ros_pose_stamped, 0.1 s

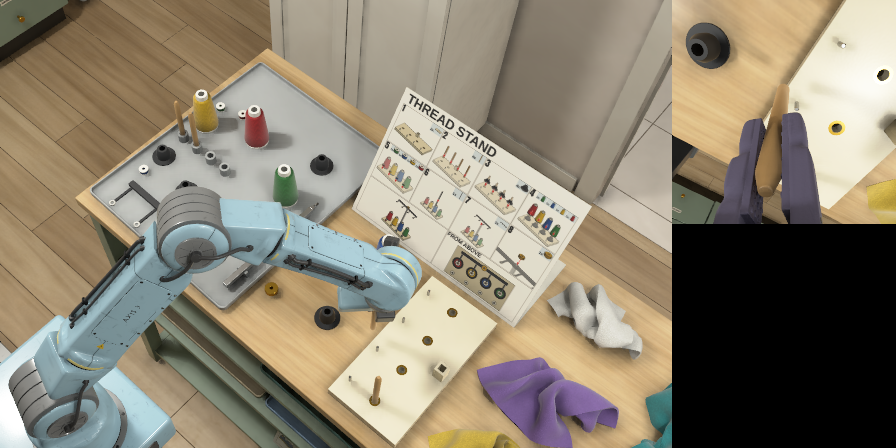R 553 -280 148, 17 18 -97, 70 -71 0, 11. Base. Camera -21 -639 1464, 42 34 -84, 66 -75 2
pose: {position: {x: 0.5525, y: -0.2796, z: 0.1479}, orientation: {x: -0.918, y: -0.378, z: -0.113, w: 0.049}}
gripper: {position: 0.0107}
base: {forward: 0.0000, left: 0.0000, turn_left: 0.000}

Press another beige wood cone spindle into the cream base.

pose: {position: {x: 0.5435, y: -0.3312, z: 0.1439}, orientation: {x: -0.917, y: -0.379, z: -0.113, w: 0.045}}
gripper: {position: 0.0000}
base: {forward: 0.0000, left: 0.0001, turn_left: 0.000}
